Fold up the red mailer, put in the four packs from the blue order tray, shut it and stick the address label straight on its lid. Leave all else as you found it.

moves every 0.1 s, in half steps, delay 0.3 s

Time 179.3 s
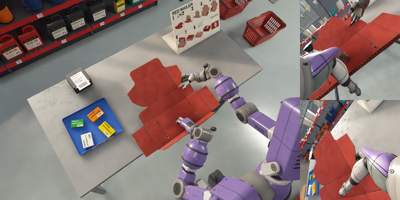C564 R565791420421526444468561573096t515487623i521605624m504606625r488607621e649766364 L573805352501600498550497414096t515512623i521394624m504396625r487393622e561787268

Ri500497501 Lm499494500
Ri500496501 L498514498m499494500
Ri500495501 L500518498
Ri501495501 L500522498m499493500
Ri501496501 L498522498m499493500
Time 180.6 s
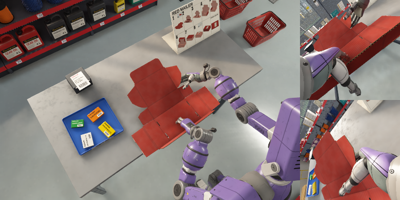C564 R565791420421526444468561573096t515487623i520596627m504606625r488607621e649766364 L573806352500600500550500414096t515512623i521394624m504395625r487393622e561788266

Ri501499500 Lm500492501
Ri501501499
Ri501502499 L500524498
Ri500499501 Lm500492500
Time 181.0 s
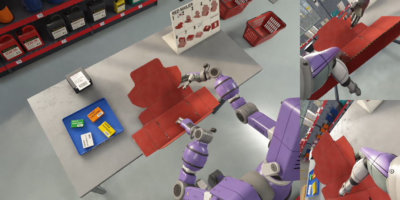C564 R565791420421526444468561573096t515487623i521595627m504606625r488607621e649766364 L573806352500600500550500414096t515512623i521394624m504394625r487393622e561788266

Ri500496501 L498524498
Ri500497501 L498526498
Ri500499500
hold
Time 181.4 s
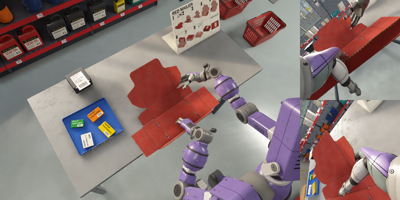C564 R565791420421526444468560573096t515487623i521599626m504606625r488607621e649766364 L573807352500600500551500414096t515512623i521394624m504393625r487393622e561788266

Ri500499500
Ri501499500
hold
hold
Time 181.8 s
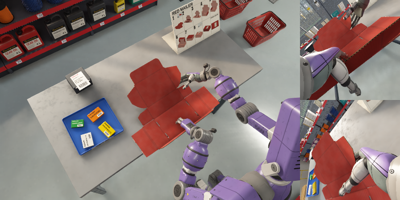C564 R565791420421526444468560573096t515487623i521598626m504606625r488607621e649766364 L573807352500600501551501414096t515512623i521394624m504393625r487393622e561788266

Lm500494500
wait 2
Ri500497500
Ri500497501
Ri500497501 L498526498
Ri500496501 Lm501495500
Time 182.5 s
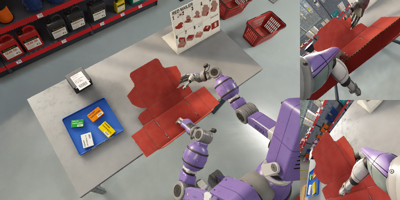C564 R565791420421526444468560573096t515487623i521599626m504606625r488607621e649766364 L573807352500600501550501414096t515512623i521394624m504393625r487393622e561788265

Ri500495501
Ri500496501
hold
L500526498
Ri500496501
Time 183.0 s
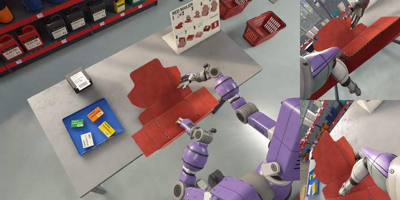C564 R565791420421526444468560573096t515487623i521598626m504606625r488607621e649766364 L573807352500600501551501414096t515512623i521394624m504393625r487393622e561788265

hold
Lm500496501
Ri500498500
Lm500496502
hold
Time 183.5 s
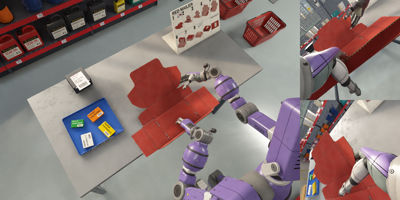C564 R565791420421526444468560573096t515487623i520597626m504606625r488607621e649766364 L573807352500600501551501414096t515512623i521394624m504393624r487393622e561788265

Ri501496501
hold
Lm500497501
hold
L498528498
Lm501497501
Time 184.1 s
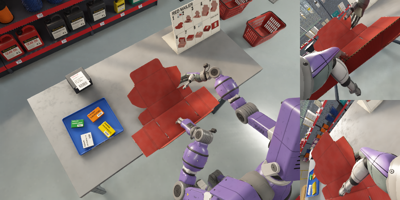C564 R565791420421526444468560573096t515487623i521597626m504606625r488607621e649766364 L573807352499600501551501414096t515512623i521394624m504393625r487393622e561788265

Ri500497501
hold
Ri500498500
Ri500499500
hold
Ri500499500
hold
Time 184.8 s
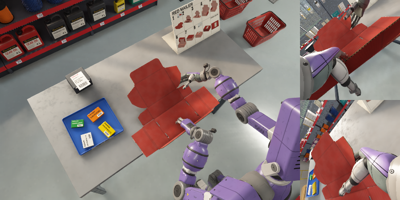C564 R565791420421526444468560573096t515487623i521597627m504606625r488607621e649766364 L573807352499600501551501414096t515512623i521394624m504394625r487393622e561788265

Ri500497501
Rt500506501i500496501m500498500r500499500
R495502505498500500500t500512501i501500500m500493500r500493500
R491502506498498502500t500516501i501502499m500488500r500488500
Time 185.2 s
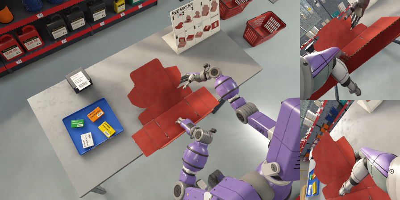C564 R565791420421526444468560573096t515487623i520598626m504606625r488607621e649766364 L573807352499600501551501414096t515512623i521394624m504393625r487393622e561788265

R484500509497498507500t500514500i501503499m500487500r500488500
R480498510496496511500t500513500m500488500r500488500 Lm500497502
R479494506496496513500t500506500m500488500r500488500 L500526498m500498502
R481490498497496515500t500506500m500501500r500489500
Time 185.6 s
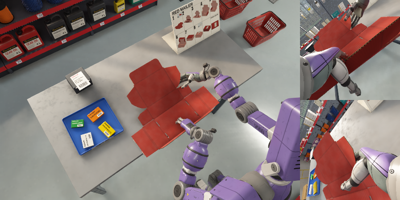C564 R564791420421524443467561572081t515502624i521600625m504596625r488597621e648765364 L573807352499600501551501414096t515512623i521394624m504393625r487393622e561788265

R488488490499498515500t500506500i500495501m500499500r500502500 Lm501501502
R495488483502498512500t501516499i499489502m500496500 L502528498m502503502
R500488480504498511500t502526496i499482503m500490500r500505500 Lm502505502
R502488477502496512500t502527493i499480502m501489499 Lm502506502
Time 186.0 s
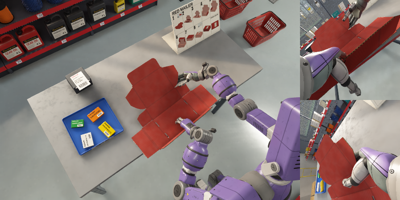C564 R560789421421515441459559570070t515512624i521601625m504592625r488584622e644760366 L573807352499600501551501414096t515512623i521394624m503388625r487393622e561788265

R504488479502496510500t502521494i500483501m501488499r500495500 Lm502507503
R506488480505498507500t501510497i500485498m500489499r500496500 Lm503508503
R509488482507498507500t498471506i501496498m500498501r500492500 Lm503509503
R511488482508498509500i501499497e523528483
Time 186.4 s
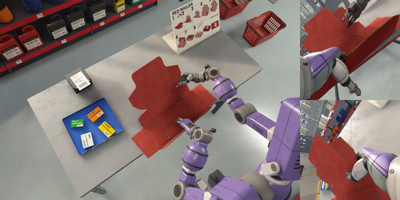C564 R561786417420510440454553571030t517539619i520586628m504584625r488590622e646766363 L573807353499600501551501414096t515512623i521394624m503389624r487393622e561788265

R513488483508498509500 L503528495m503510504
R515490483507498507500e528520488 Lm503511504
R513490483507498507500 Lm503512504
R513490483507498507500
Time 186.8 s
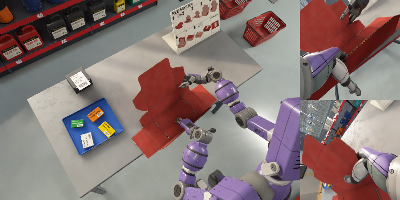C564 R563783413420509440451547573048t516518624i521582625m504581625r488581622e650772359 L572807353499600501551502414096t515512623i521394624m503389624r487393622e561788265

R513490483507498507500 Lm503513504
R513490483507498507500i500498501 Lm503514504
R513490481507498507500
R515492481507500507500m499498500 Lm502515504
